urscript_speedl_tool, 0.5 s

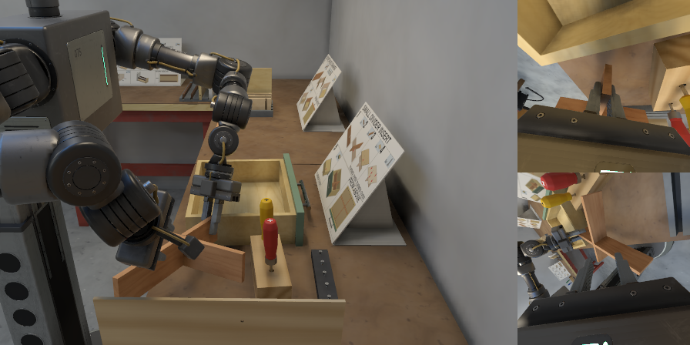R -161 411 610, 4 71 70, -21 69 -69, 40. L -117 554 874, -16 88 -44, 90 -5 -44, 12. Base. Camera 1469, 0 42 91, 100 0 0

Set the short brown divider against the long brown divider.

speedl(in_tool([-0.028, -0.138, -0.131, 1.27, -0.14, -0.29]), a=5) # right
rq_move(162) # right
speedl(in_tool([-0.041, -0.054, -0.111, -0.40, -0.82, -0.28]), a=5) # left
rq_move(255) # left
set_base([0.000, 0.000, 0.000])
